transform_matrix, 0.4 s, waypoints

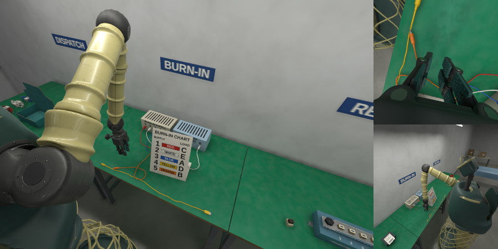R 542 -106 97, 0 0 -100, 99 -15 0, 24. Base. Camera -126 -536 945, 76 4 -65, 10 -99 5
matrix: 0.146 0.989 -0.001 0.542 0.989 -0.146 -0.004 -0.106 -0.004 0.000 -1.000 0.097; gripper: 0.024
base: 0.000 0.000 0.000

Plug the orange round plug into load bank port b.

matrix: -0.135 0.991 -0.001 0.496 0.991 0.135 -0.005 -0.096 -0.004 -0.002 -1.000 0.072
